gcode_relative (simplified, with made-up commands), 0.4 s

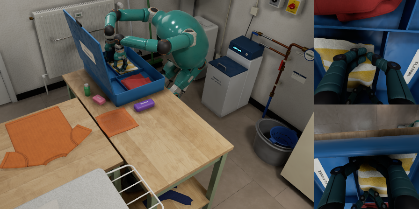R 585 -34 839, 0 0 -100, -100 0 0, 9, tips 0 -14 145, 12 12 146, -12 12 146. L 586 105 838, 0 -1 -100, 100 0 0, 0, tips 0 8 144, 12 -8 146, -12 -8 146. Base. Camera 1338 1602 1925, -45 -62 -64, -83 56 4

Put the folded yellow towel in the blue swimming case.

T1 G91 G1 X0.4 Y-0.7 Z6.4 A0.0 B0.0 C0.0 S17.1
T1 M100 (thumb) 0.0 -3.4 0.1
T1 M100 (index) 0.0 3.4 0.1
T1 M100 (middle) 0.0 3.4 0.6
T2 G91 G1 X-0.1 Y-0.2 Z6.5 A0.0 B0.0 C0.0 S4.5
T2 M100 (thumb) 0.0 2.1 0.6
T2 M100 (index) 0.0 -2.0 0.5
T2 M100 (middle) 0.0 -1.3 0.7
